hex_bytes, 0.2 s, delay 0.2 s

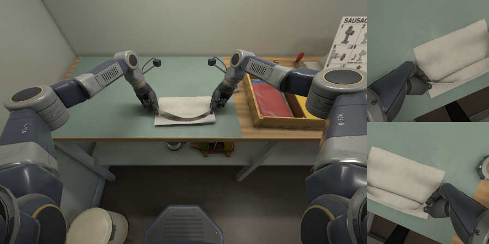R 125 543 441, -38 60 -71, 0 76 64, 0, tips 12 41 125, 17 52 126, 6 44 66, -10 42 58, -22 41 52. L -116 541 433, 37 60 -71, 0 -77 -64, 0, tips 12 -45 124, 17 -52 125, 6 -45 65, -10 -41 58, -22 -41 52. Base. Head 0 55. Camera 1433, 0 82 57, 100 0 0

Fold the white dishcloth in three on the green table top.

80E8377B977B7FF7CAED58057EE8057FC80C7F48007F582380080080080080080080F7C17B188C7FE836EA48148238028097E18018007FC80B80180081880680681D800800800800800
